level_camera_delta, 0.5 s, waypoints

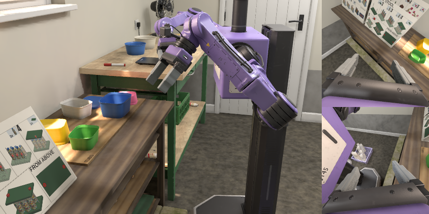R 57 348 1507, 21 64 -74, -97 2 -26, 94. L -13 296 995, -60 75 -26, -36 4 93, 94. Base. Camera 1411, 0 35 94, 100 1 0

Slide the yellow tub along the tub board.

R501500500 L501500500500500500500 B500500334
